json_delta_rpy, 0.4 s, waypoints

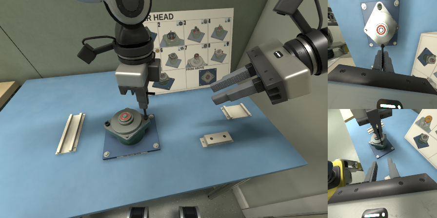R 328 -117 205, 12 76 -64, 99 -16 0, 30. L 356 49 149, 0 -1 -100, 99 -12 0, 5. Base. Camera 118 -1 391, 66 0 -75, -1 -100 0

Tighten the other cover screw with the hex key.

{"right": {"position": {"x": 0.4, "y": 0.2, "z": 0.0}, "rotation": {"roll": -0.2, "pitch": 0.1, "yaw": 0.1}}, "left": {"position": {"x": 1.4, "y": 1.3, "z": -4.0}, "rotation": {"roll": 0.3, "pitch": 0.0, "yaw": -0.3}, "grip": 0.00}, "base": {"forward": -0.5, "left": 0.0, "turn_left": 0.0}}
